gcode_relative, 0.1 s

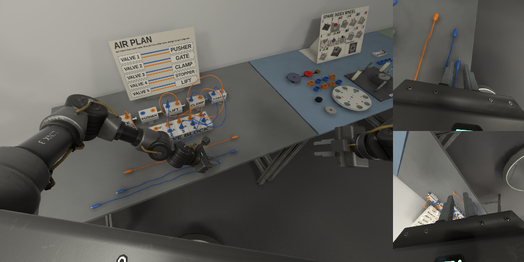R 471 -344 248, 41 28 -87, -89 -6 -45, 22. L 490 -16 40, 34 -62 -71, -88 -48 0, 22. Base. Camera 123 10 748, 59 8 -81, 14 -99 0

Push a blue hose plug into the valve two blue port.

T2 G91 G1 X0.6 Y-2.1 Z-5.8
